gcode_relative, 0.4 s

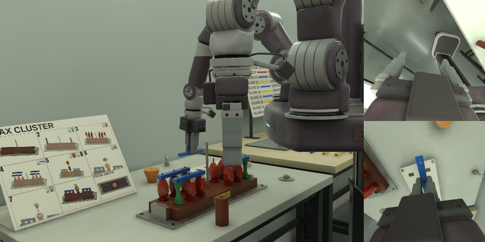R 398 -391 935, 7 -5 -100, 77 -63 9, 15. L 240 408 1093, 1 -1 -100, 0 -100 1, 94. Base. Camera 238 1040 1222, 13 -98 -12, -99 -13 -3

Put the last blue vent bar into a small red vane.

T1 G91 G1 X-57.0 Y69.4 Z21.1 A0.8 B0.6 C1.9 S0.4
